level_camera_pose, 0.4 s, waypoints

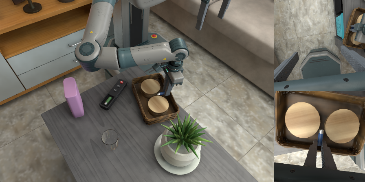R 152 786 603, -5 100 -1, -29 0 96, 12. L 314 503 763, 0 100 0, -80 0 -60, 128. Camera 836, 1 79 61, 100 -1 0
R538697401495600499471500596012 L579626441500600500420500440128

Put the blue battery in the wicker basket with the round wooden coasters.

R538705401496600499471500596000
